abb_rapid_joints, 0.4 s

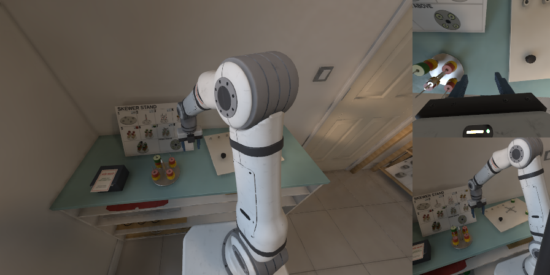R joints -22 17 113 0 51 14, 486 176 150, 0 0 -100, 14 -99 0, 62. Torso joints 455. Base. Camera 6 143 671, 72 -6 -69, -9 -100 0
MoveAbsJ [-22.4,16.5,112.7,0.2,50.8,14.5], vmax, fine, tool0;
g_MoveTo 62.2;
Set_torso [455.0];
Set_base [0.0,0.0,0.0];

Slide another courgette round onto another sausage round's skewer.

MoveAbsJ [-9.0,14.4,117.4,-0.1,48.3,18.0], vmax, fine, tool0;
Set_base [-0.1,0.1,0.0];
